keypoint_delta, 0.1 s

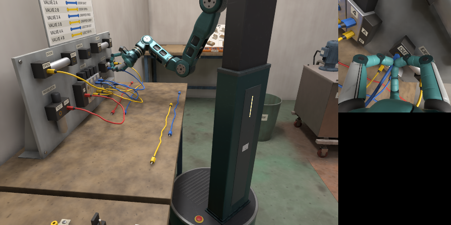R -323 304 1263, -89 46 -2, -12 -20 97, 6, tips 0 -12 135, 7 4 133, -11 6 135. Base. Camera 1290, -1 42 91, 100 2 0

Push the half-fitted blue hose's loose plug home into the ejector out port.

R485500502499499506501501495t500503499i499499500m505497498 B500500500
